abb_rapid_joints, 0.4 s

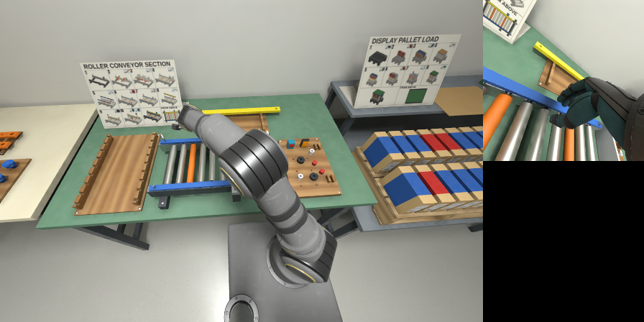R joints -55 31 -23 90 -28 45 76, 513 244 927, -1 0 -100, 93 -36 -1, 26, tips 13 20 105, 20 59 105, 5 58 105. Torso joints 505. Base. Camera 11 154 1466, 57 -4 -82, -7 -100 0
MoveAbsJ [-54.9,30.7,-22.6,90.2,-28.0,44.5,75.6], vmax, fine, tool0;
g_MoveTo 26.2;
Set_thumb [12.6,19.5,104.8];
Set_index [19.7,58.6,105.3];
Set_middle [5.1,58.2,104.7];
Set_torso [505.3];
Set_base [0.0,0.0,0.0];

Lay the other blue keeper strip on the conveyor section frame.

MoveAbsJ [-64.0,37.1,-27.9,83.0,-25.7,66.8,101.7], vmax, fine, tool0;
g_MoveTo 26.0;
Set_thumb [12.8,19.2,104.8];
Set_index [20.0,57.7,105.5];
Set_middle [5.0,57.8,104.5];
Set_base [0.0,-0.2,0.0];
